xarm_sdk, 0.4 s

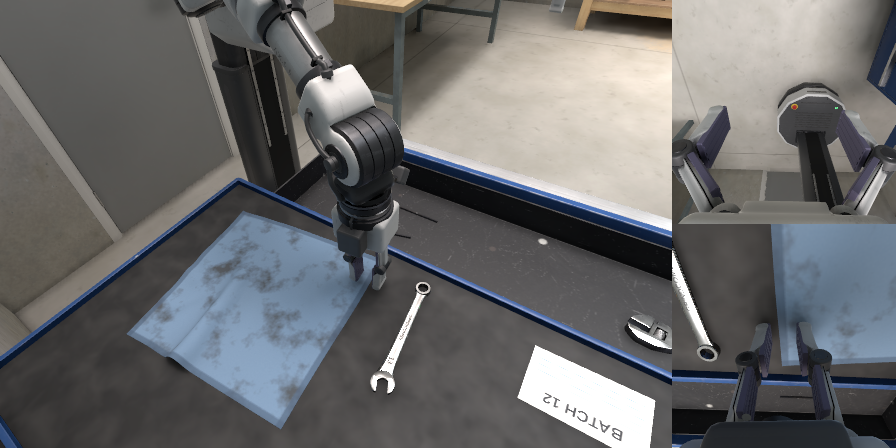R 653 -512 136, 0 0 -100, -99 -10 0, 24. L 680 247 286, 0 0 -100, 0 -100 0, 96. Camera 852 -802 595, -46 54 -71, 81 58 -8
right.set_servo_cartesian([652.5, -511.7, 136.3, 179.9, -0.2, -84.2])
right.set_gripper_position(210)
left.set_servo_cartesian([680.5, 246.7, 285.6, -179.9, 0.1, 0.0])
left.set_gripper_position(850)

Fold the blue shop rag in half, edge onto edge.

right.set_servo_cartesian([645.3, -511.6, 128.2, 180.0, -0.1, -84.3])
right.set_gripper_position(82)
left.set_servo_cartesian([679.4, 247.6, 286.1, -180.0, 0.0, 0.0])
